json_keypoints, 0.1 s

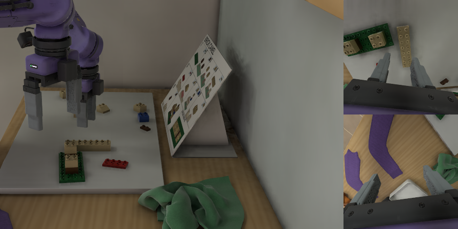R 454 -318 281, 0 0 -100, 56 83 0, 94. L 470 76 113, 0 0 -100, 28 96 0, 45. Base. Camera 617 -1268 662, 6 93 -37, 100 -5 5
{"right": {"points": [453.3, -318.2, 401.3, 421.7, -365.4, 281.2, 486.0, -271.3, 281.4]}, "left": {"points": [469.4, 76.2, 233.1, 478.6, 107.3, 113.0, 460.5, 44.4, 113.1]}, "base": [0.0, 0.0, 0.000]}

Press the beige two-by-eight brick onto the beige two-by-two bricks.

{"right": {"points": [453.4, -318.0, 401.3, 421.7, -365.2, 281.2, 486.1, -271.1, 281.4]}, "left": {"points": [474.2, 84.3, 224.4, 476.4, 116.8, 104.3, 472.4, 51.4, 104.4]}, "base": [-0.1, 0.0, 0.000]}
